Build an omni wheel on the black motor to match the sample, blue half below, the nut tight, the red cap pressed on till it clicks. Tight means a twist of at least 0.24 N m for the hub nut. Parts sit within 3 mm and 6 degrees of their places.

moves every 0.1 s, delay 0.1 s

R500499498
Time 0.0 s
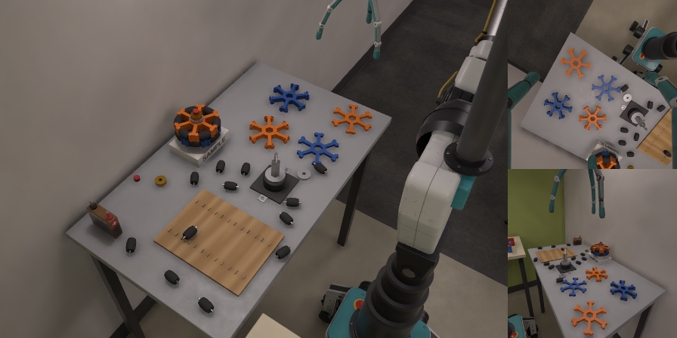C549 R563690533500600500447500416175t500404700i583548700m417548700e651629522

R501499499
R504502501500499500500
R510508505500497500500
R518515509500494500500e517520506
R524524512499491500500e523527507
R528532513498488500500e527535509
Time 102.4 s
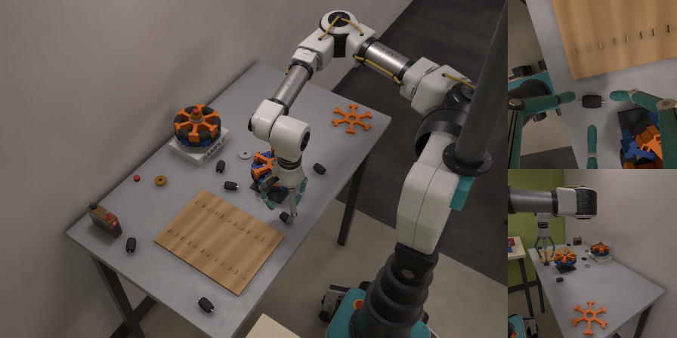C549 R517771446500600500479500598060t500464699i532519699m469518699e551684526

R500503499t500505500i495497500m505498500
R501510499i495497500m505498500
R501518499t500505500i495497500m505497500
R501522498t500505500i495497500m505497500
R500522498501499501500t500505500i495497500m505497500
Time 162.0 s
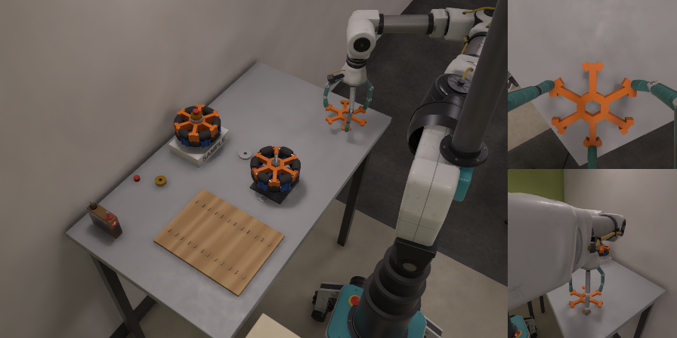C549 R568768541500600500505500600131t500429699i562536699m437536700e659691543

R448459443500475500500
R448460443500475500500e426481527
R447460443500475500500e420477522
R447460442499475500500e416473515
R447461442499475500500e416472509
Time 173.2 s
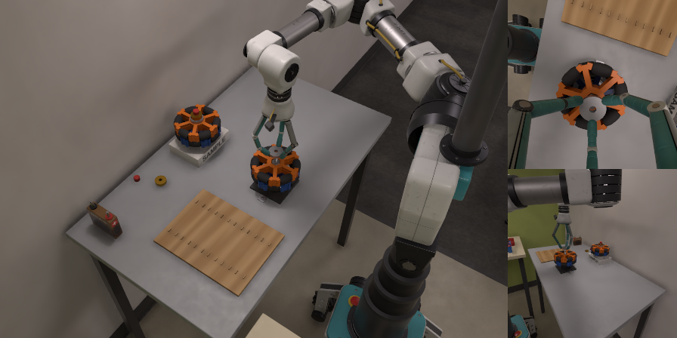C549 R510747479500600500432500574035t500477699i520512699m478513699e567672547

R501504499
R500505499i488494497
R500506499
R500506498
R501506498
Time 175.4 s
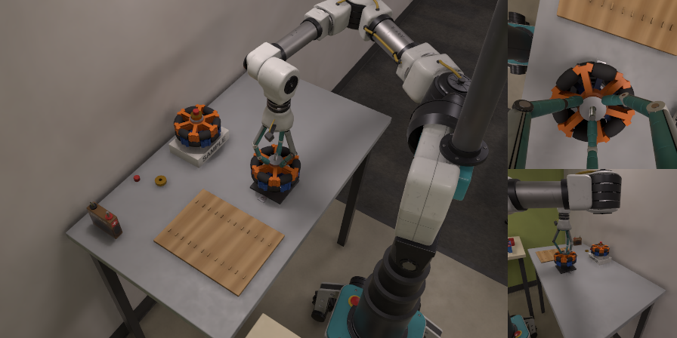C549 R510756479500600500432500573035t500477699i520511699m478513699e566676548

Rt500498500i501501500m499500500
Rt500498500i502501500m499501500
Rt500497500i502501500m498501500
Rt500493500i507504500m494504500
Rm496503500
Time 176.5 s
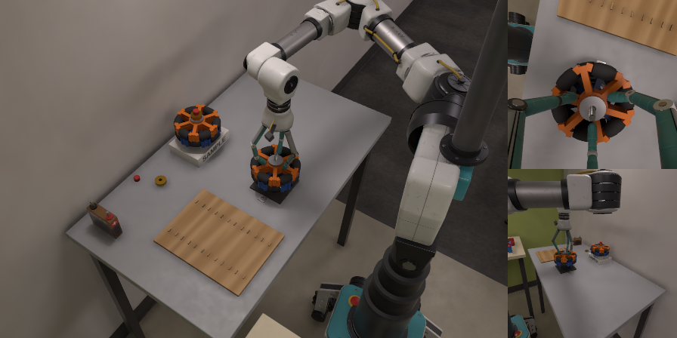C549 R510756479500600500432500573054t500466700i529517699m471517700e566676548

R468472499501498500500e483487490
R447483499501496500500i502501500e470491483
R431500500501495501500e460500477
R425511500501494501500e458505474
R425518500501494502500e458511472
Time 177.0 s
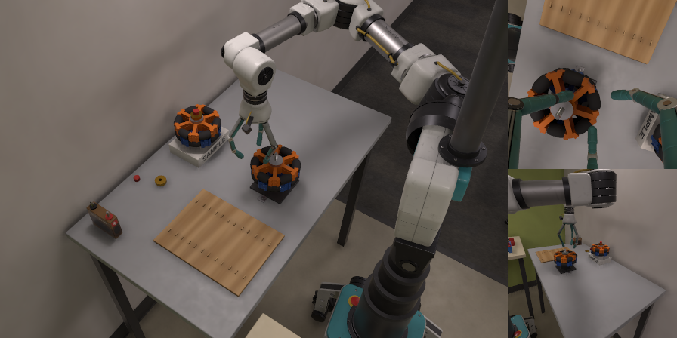C549 R493749480500600501429499570066t500461700i534520699m466520700e557673542

R425521500501494502500
R424523501501494502500
R423523501502494502500
R424522501502494503500
R424522500502494503500
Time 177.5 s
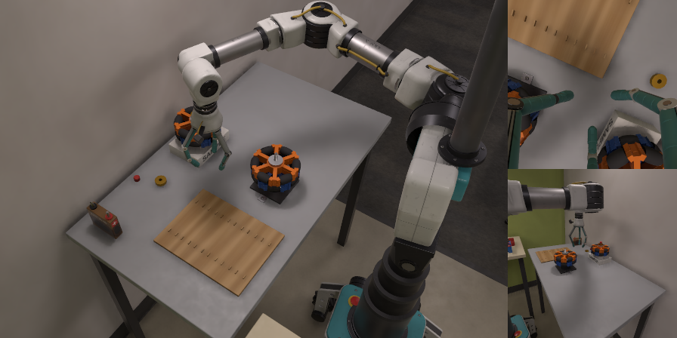C549 R461758480499600502423499564066t500461700i534520699m466520700e539678528

R425523500501494503500
R426525501501495503500
R435526501501495503500
R447526501502496503500
R467519500
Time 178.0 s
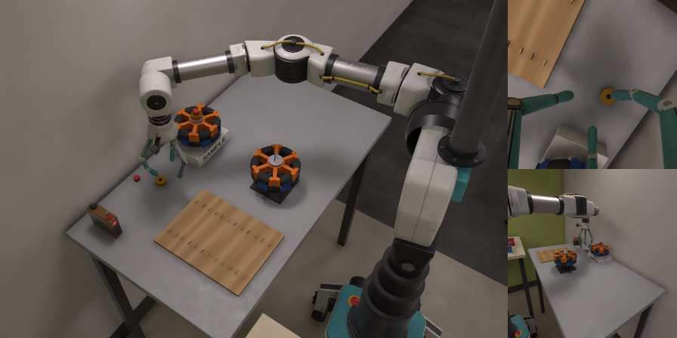C549 R430768481498600502419497558066t500461700i534520699m466520700e521687503

hold
hold
hold
hold
hold
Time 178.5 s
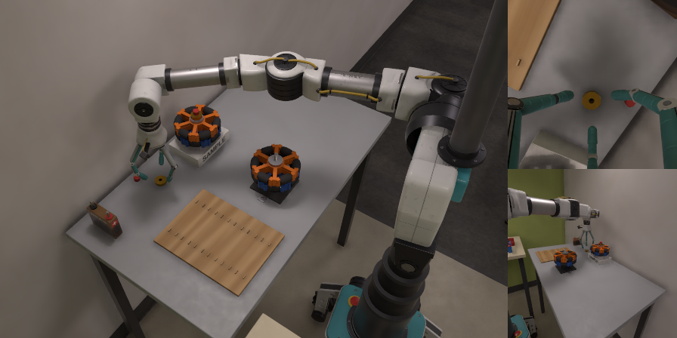C549 R424772481496600503418495557066t500461700i534520699m466520700e516691491

hold
hold
R502499499
hold
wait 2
R502506499t500503500i498499500m503498500
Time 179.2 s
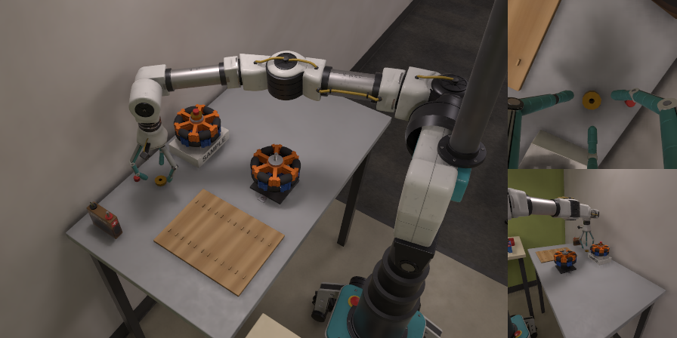C549 R424772481495600503418494557066t500461700i534520699m466520700e516691492

R502513500t500505500i496498500m504497500
R502521500t500506500m505497500
R501523500t500506500i496498500m505497500
R500519500t500506500i496497500m505497500
R501514499t500506500i496497500m505497500
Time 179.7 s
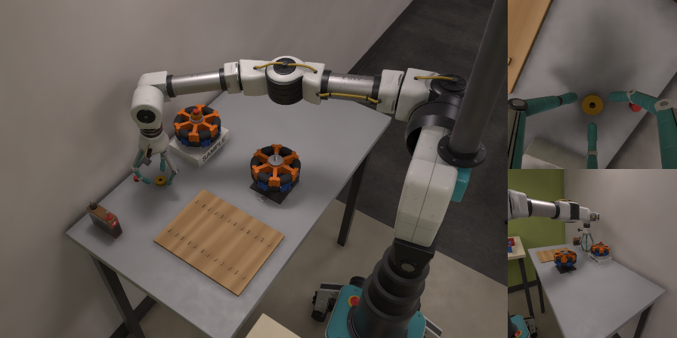C549 R424779482496600503418495557053t500468700i530517699m472516700e516694491

R501507499t500506500i496497500m505497500
Rt500506500i495498500m505497500
R501500499t500506500i495498500m505497500
Rt500506500i496498500m505497500
Rt500506500i496497500m505497500
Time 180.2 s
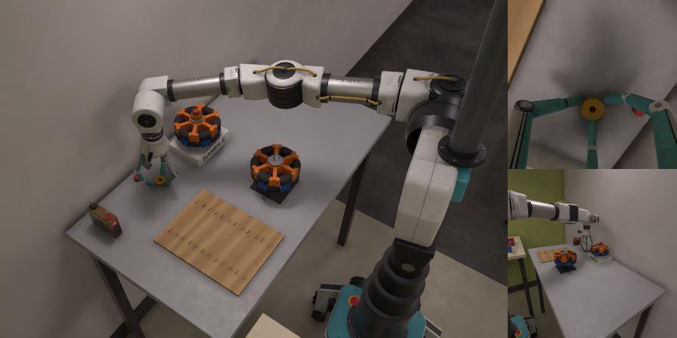C549 R424782482495600503418495557035t500477700i522513699m480511700e516696489

Rt500500499i496497500m505497500
Rt500502499i499499499m502499499
Rt500510497i489494497m512493496
Rt500519494i479489492m522488491
Rt500524492i472484489m529484488
R505492499500499500500t500522492
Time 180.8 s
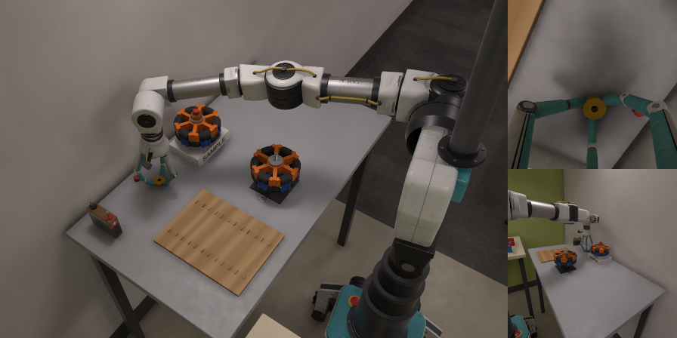C549 R424782482495600503418494557028t500482699i520512699m483510699e516696489

R511479499500498500500m528484488
R522468499500495500500t500520493i472482488
R536462498500490500500
R550463498500485500500
R563463498500480499500
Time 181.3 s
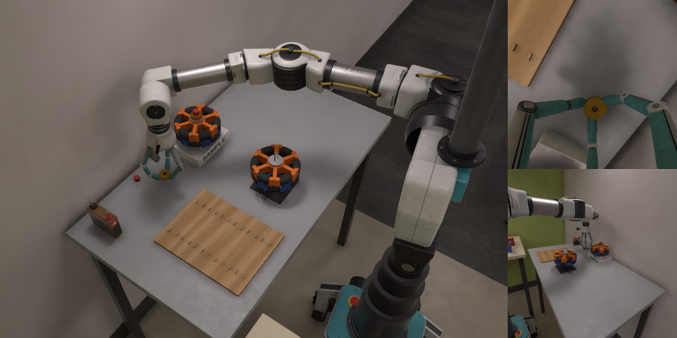C549 R431773482495600503414494551027t500483698i520512699m483509699e520691501

R572462498500477499500
R579462498499475499500e547474559
R582462498499474499500m528486487
R583462498499474498500
R582463497500474498500
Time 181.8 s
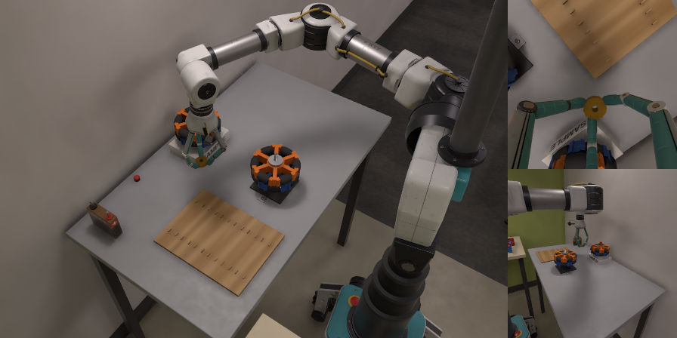C549 R461758481493600501402493519027t500483698i521512699m484509699e538679528

R581463497500475498500i471484488m527486488
R582463497500475498500
R582466498500475498500
R581473498500475498500e552492527
R566491498500478499500e545499522
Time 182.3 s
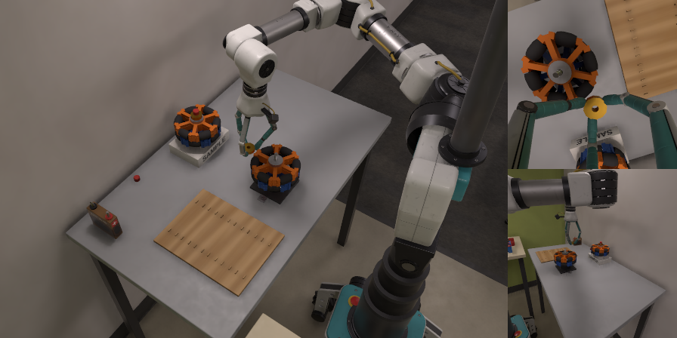C549 R495743481493600499402493484027t500483698i521512699m484509699e560673544

R548510498500483499500e532506515
R526516498
R512512498m528487488
R503504498
R501500498500499499500
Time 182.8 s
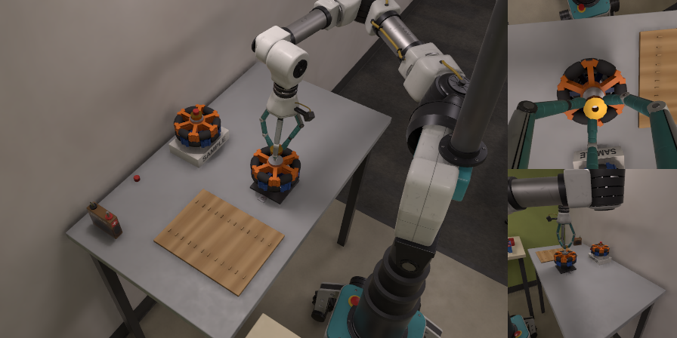C549 R511746481494600498406494466027t500483698i521512699m484509699e572673550

hold
hold
hold
Rt500519494m528488489
hold
R499499499
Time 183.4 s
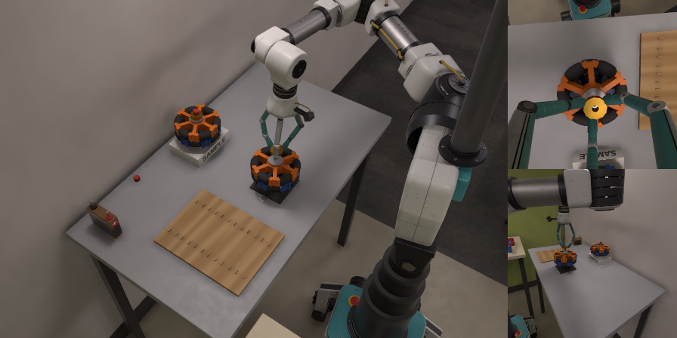C549 R511746481495600498406494465027t500483698i521512699m484509699e572674550

hold
hold
hold
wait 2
R501499499500500501500
R502500499
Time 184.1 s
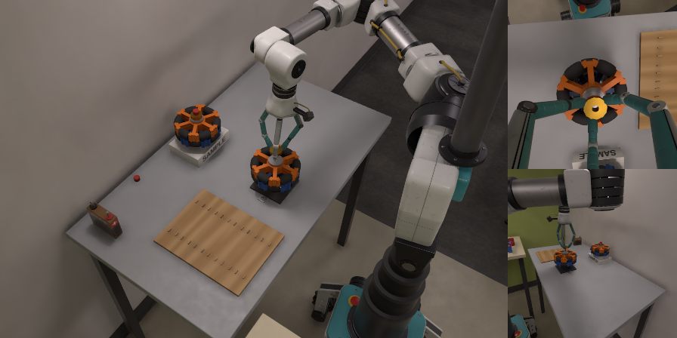C549 R511746481495600498406494465027t500483698i521512699m484510699e572674550

R502501499t501518494i470484487
R501502499
R500503499
R500503499
R500504499
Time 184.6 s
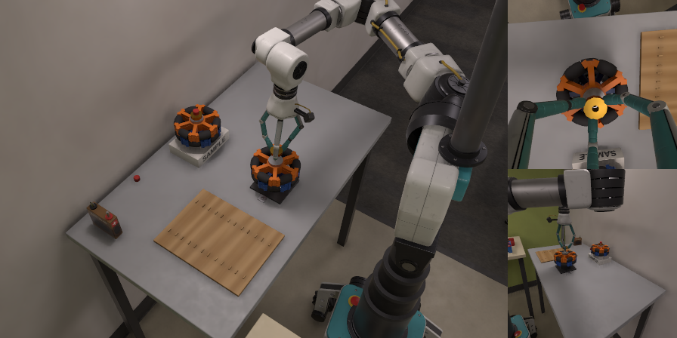C549 R511747481494600498406494465027t500483698i521512699m484510699e572674550

R501505499
R501506498
R501506498
R500506498t501518494i469485487
R500506499
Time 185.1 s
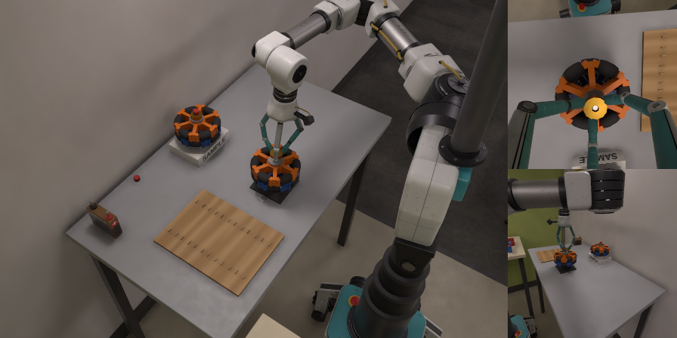C549 R511750481494600498406494465027t500483698i521512699m484510699e572675550

R500506499
R501505499
hold
Rt501517495
hold
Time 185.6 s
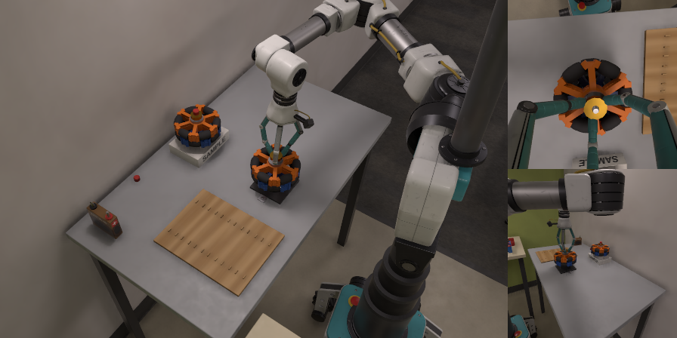C549 R511752481494600498407494465027t500483698i521513699m484510699e572677550

hold
R500499498500499499500t501510497i482491494m516493494
R499499497501498498500t500501500i498499500m502499500
R498498496502496497500t500499500i501500500m499500500
R497497495502493496500t500499500i501501500m499501500
R498497495502490496500t500499500i502501500m499502500
R498497496502488497500t500499500i502502500m499502500
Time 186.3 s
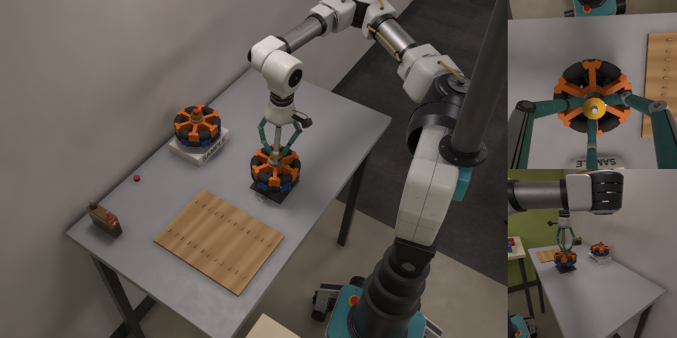C549 R511752481498600499408498460032t500480699i522513699m481510700e569676549

R499498497501491498500t500495500i503502500m496504500
R500498498t500494500i502500500m495504500
Rt500494500i500499500m496502500
Rt500498500m499500500
hold
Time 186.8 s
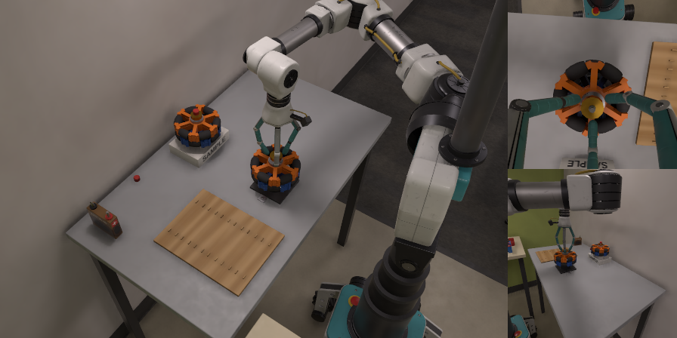C549 R510752480500600500413500451044t500472699i525514699m476515700e567676548

hold
R501499498500501500500t500505500i496498500m505497500
R501499498500503500500
R501499498500505500500t500505500i496498500m505497500
R501499499500507500500t500505500i496498500m505497500
R501499499500510500500i496498500m500499499
R501499498500517500500t500499500i496497500m500499499
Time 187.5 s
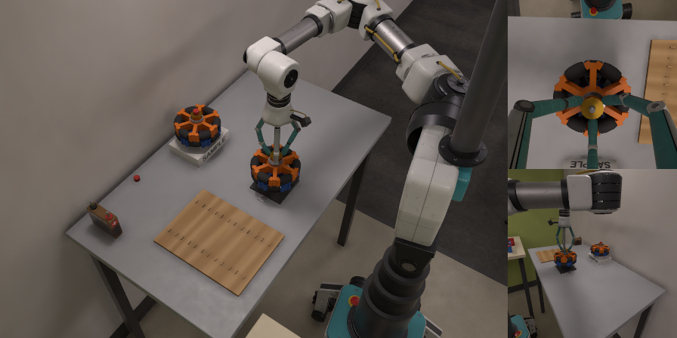C549 R510752480500600500410500456033t500478700i520512699m480512700e567676548

R500499498500535500500t500504499i495497499m506495498e503496501
R500499498501553501500t500508497i490495496m513493496
R500499498501567501500m512493497
R500499498500572501500t500509498i490497497
R499499498500574500500t500508498m510493497e502497501
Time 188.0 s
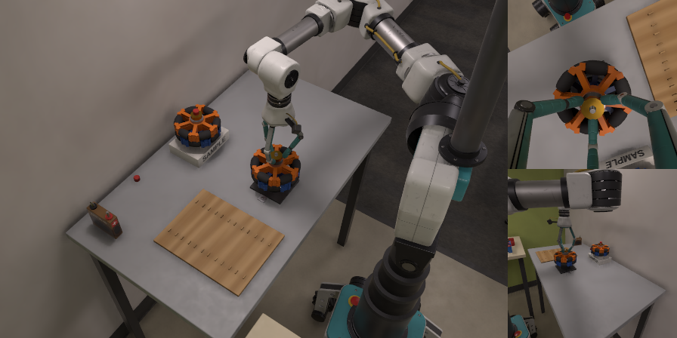C549 R511752480500600500400500507030t500479699i519509699m482511699e567675548

R499499498500574500500t500509498i489497497m511492497
R499499498500575500500t500508498i490498497m510493497e502493500
R499499498500575501500
R499499499500575501500t500510497i488496497m513491496
R499499499500574500500t500511497i487495496m515491495e503497501
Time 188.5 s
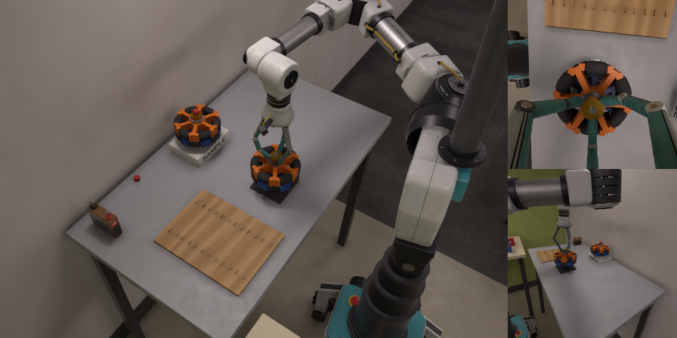C549 R510752480500600500458500591030t500479699i518510699m481511700e567673547

R499499499500574500500t500511497i486495496m515490495
R499499499500574500500t500510497i488496496m514491495
R500499499500575501500t500511497i487495496m515490495e504495501
R500499500500575501500t500507498i491497497m511493496
R500499500500575501500
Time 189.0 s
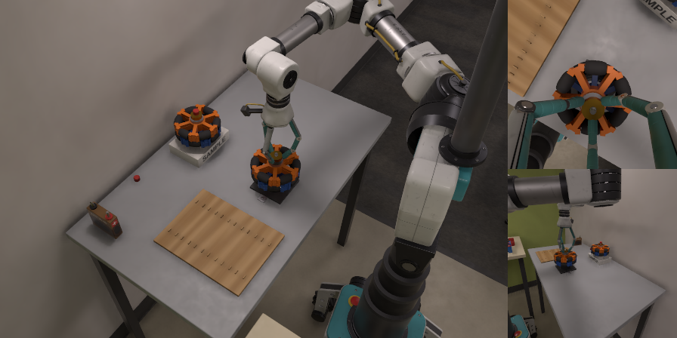C549 R510752480500600500559500581029t500480699i518511699m481512700e566671547

R500499500500574500500i490496497e504495501
R500499499500574500500m511492496
R500499499500574500500
R501499499500575500500
R501499499500575500500e503493499
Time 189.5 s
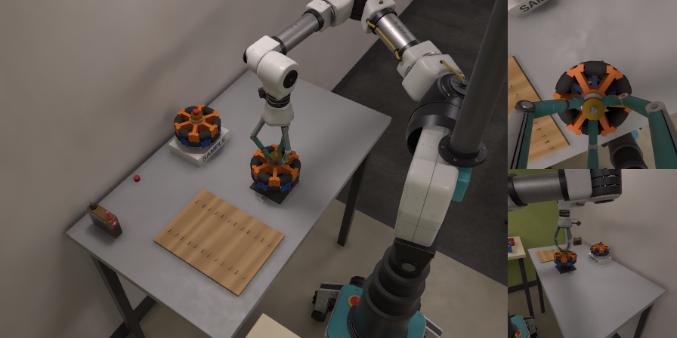C549 R510752480500600500599500487030t500480699i519511699m481512699e567669547

R501499499500575500500t500508498i486495496m512490496
R501498498500574500500t500507499i488496497m511491497
R501498498500574500500t500506499m510491497e503494500
R501499498500574500500t500508498i487496496m511491497
R501499498500575500500t500509497i485495496m513491496e502491498
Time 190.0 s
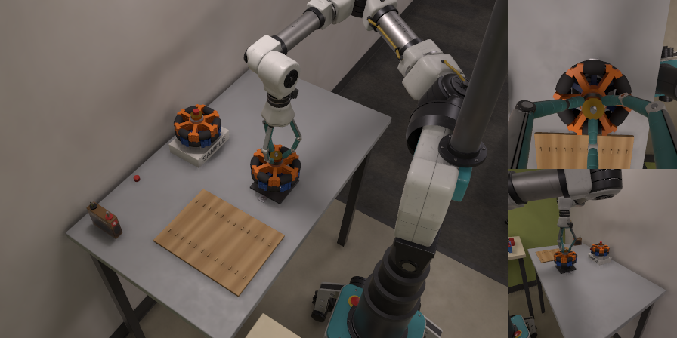C549 R510752480500600500537500407030t500479699i519511699m482511700e568666546

R500499498500571500500t500507498i488497497m510493497
R500499498500551500500t500508498
Rt500509497i486496496m512492496
R500499498500510500500t500510497i485495495m513492495
Rt500511497i484494495m514492495
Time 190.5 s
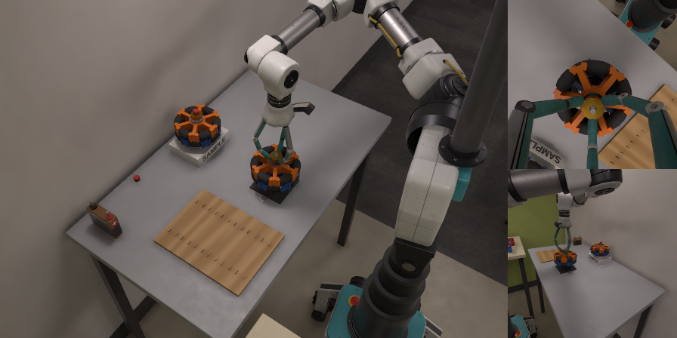C549 R511752480500600500454500411030t500479699i519511699m482511700e568663546

hold
hold
R500498498500498500500t500505499i492497498m507496498
R500499498500497500500t500499500i500500501m500499500
R500499499500495500500i501501500m499500500
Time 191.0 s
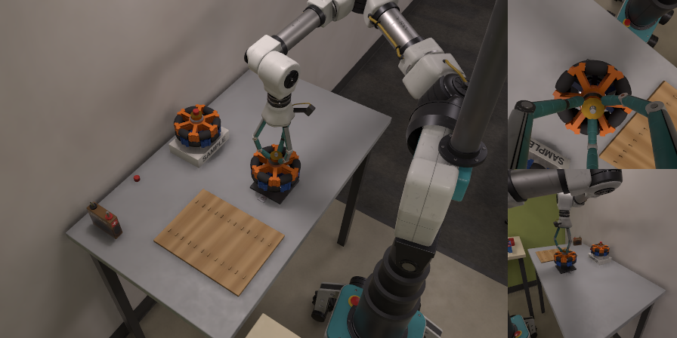C549 R510752480500600500452500412030t500479699i519511699m482510700e568663546

R500499499500489500500t500499500i501501500m499501500
R500499499500470500500t500499500i501501500m498502500
R500499499501449500500t500497500i502501500m498502500
R500499499501433500500t500497500i503502500m497502500e502506503
R500499499500427500500
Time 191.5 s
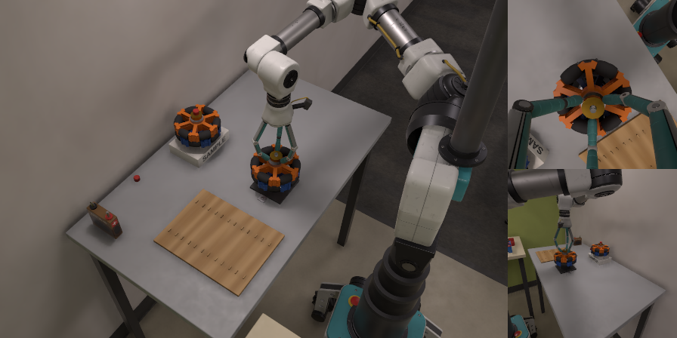C549 R510752480500600500488500401037t500475699i522513700m479512700e568664546

R500499499500425500500
R500499498500425500500t500499500m499501500
R500499498501424500500e501508503
R500499498500424500500t500499500
R500499498500424500500e501505502
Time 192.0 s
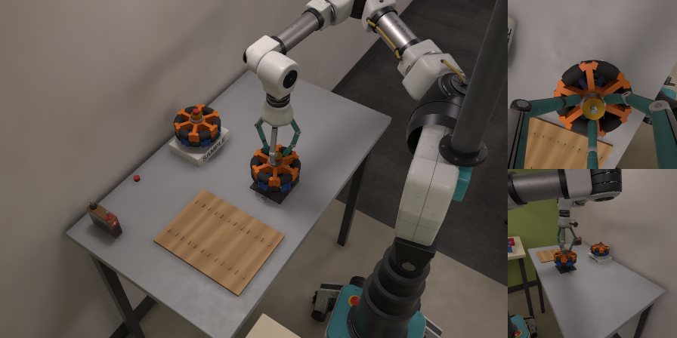C549 R510752480500600500582500442041t500473699i524514700m477514700e567667547

R501499498500424500500
R501499498500424500500
R501499498500424500500
R500499498500425500500e502505502
R500499499500425500500
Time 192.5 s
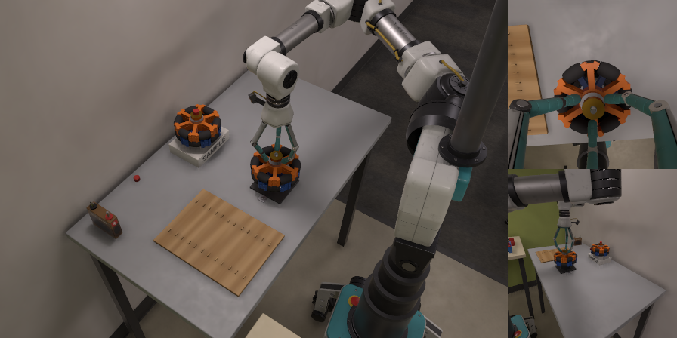C549 R510752480500600500589500546042t500473699i524514700m477514700e567670547

R500498498500425501500
R501499498500424501500
R501499499500424500500e503508503
R501499499500424500500
R501499498501424500500e502504502
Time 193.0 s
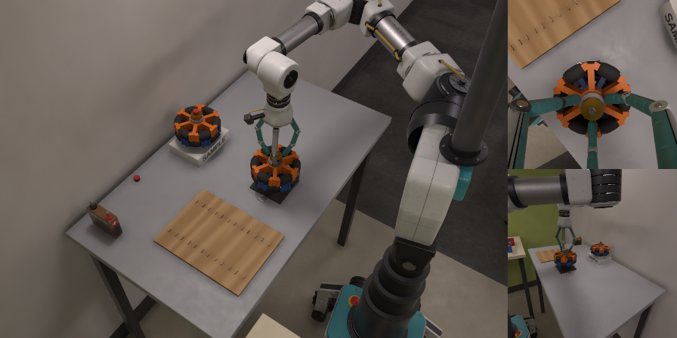C549 R510752480500600500501500600042t500473699i524514700m477514700e567672547

R501499498500424500500
R502499499500424500500
R502499499500424500500e503506502
R501499499500424500500
R501499499501424500500e502502501
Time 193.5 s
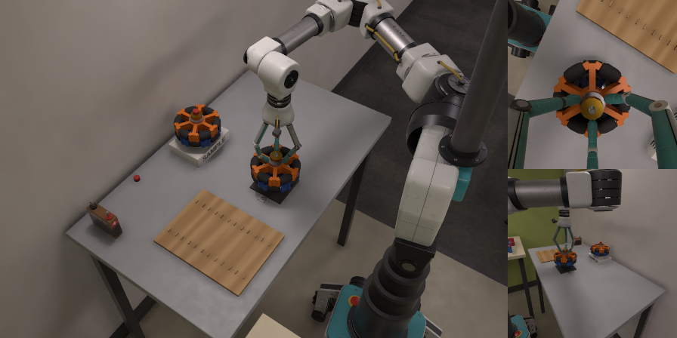C549 R510752480500600500412500547042t500473699i524514700m477514700e567674548

R500499499501425500500
R501499499501429500500
R501499499500449500500
R500499499500471500500
hold
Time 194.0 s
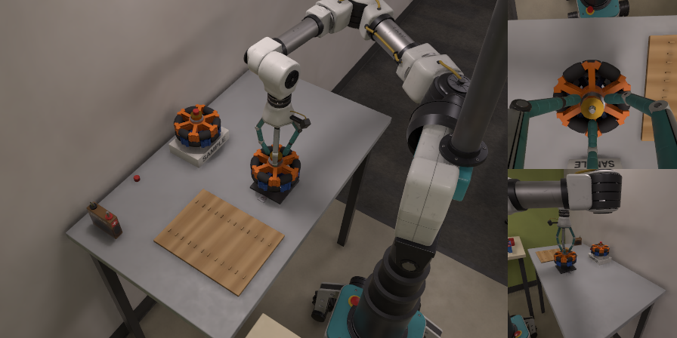C549 R510752480500600500410500456042t500473699i524514700m477514700e567676548

hold
hold
hold
R501499499500502500500t500505500i495497500m505497500
R501499499500504500500
R501499498500505500500t500505500i495497500m505497500
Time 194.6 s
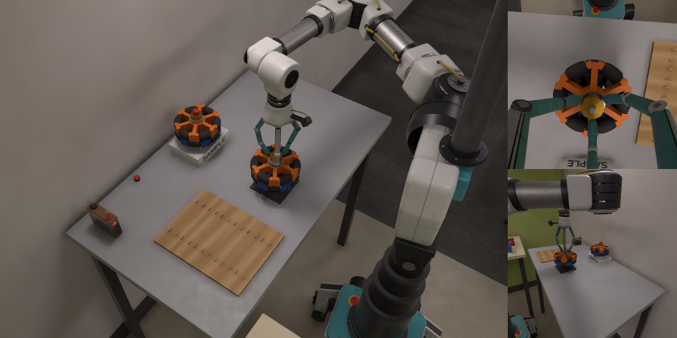C549 R510752480500600500412500452036t500476699i521512700m479512700e567676548

R501499498500507500500t500505500i495497500m505497500
R501499498500510500500t500501500i498499499m502498499
R500499498500517500500t500505498i493496497m507495497
R500499498500535500500t500509497i488494495m513492495e502497501
R500499498500553500500t500511496i485492495m515490494
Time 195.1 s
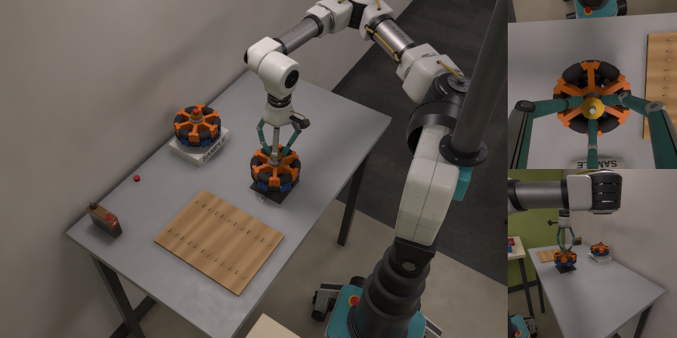C549 R510752480500600500406500466031t500478699i519510699m481511700e567676548

R500498498500567500500i485493496m515491495
R500498498500572500500e502495500
R500498497500574500500
R500498497500575500500
R500499497500575500500e502495500
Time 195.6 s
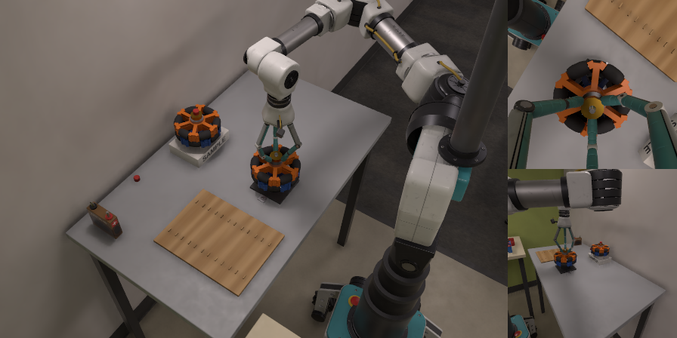C549 R511752480500600500417500556029t500479699i518510699m481511699e567674548

R499499498500575500500
R499498498500574501500
R499499498500574501500
R499499499500574501500e503494500
R499499499500575500500
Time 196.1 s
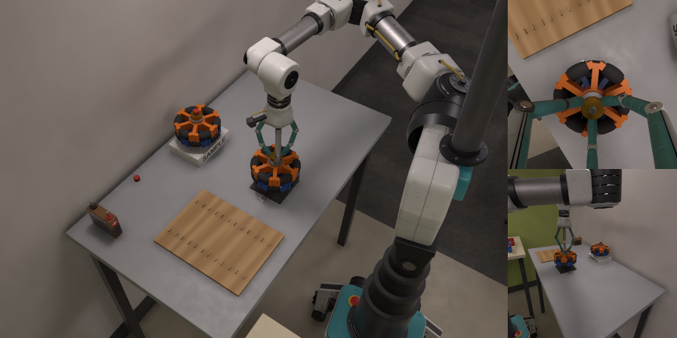C549 R510752480500600500510500600029t500480698i518511700m481511699e567673547

R499498499500575500500
R499498499500575500500
R499498499500575501500e504495501
R499499500500575501500
R499499500500574501500
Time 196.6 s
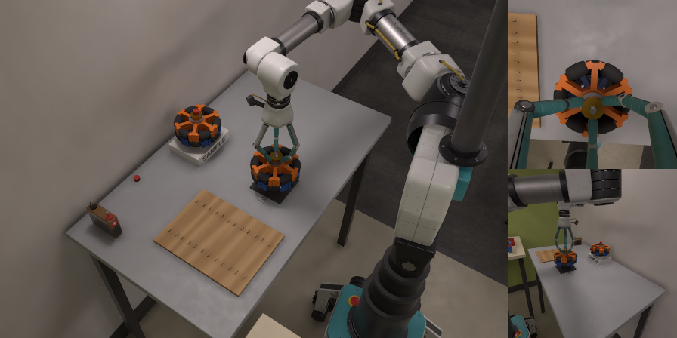C549 R510752480500600500592500539029t500480698i518511700m481511699e567670547

R499499500500574500500
R500498500500574500500
R500498500500575500500e505491500
R500499500500575501500
R500499499500575501500
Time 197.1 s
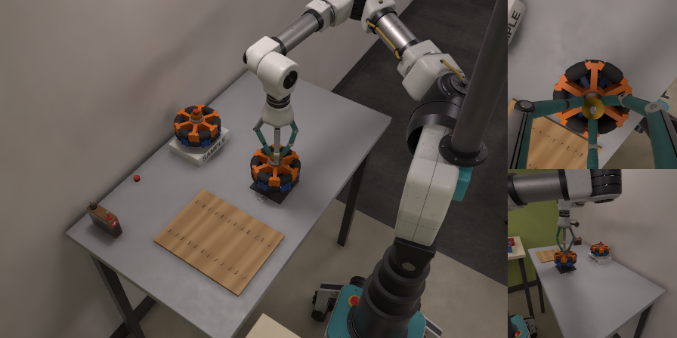C549 R510752480500600500579500439029t500480698i518511700m482511699e567668547

R501499499500575500500
R501499499500575500500e503492499
R501499499500574500500t500509498i484493494
R501498499500570500500t500508499i485494495m513492496
R501498499500551500500t500508498m513492495
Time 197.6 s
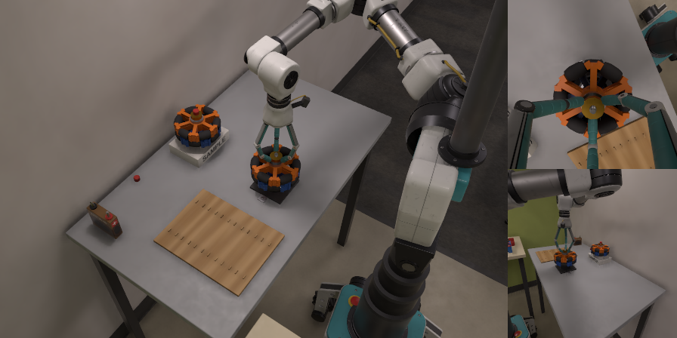C549 R510752480500600500484500401029t500480699i519510700m482511699e567664546

hold
Ri484493495
hold
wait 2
R500499498500499500500t500504499i492497498m507496498
R500499499500498500500t500500501i500500501m501500500
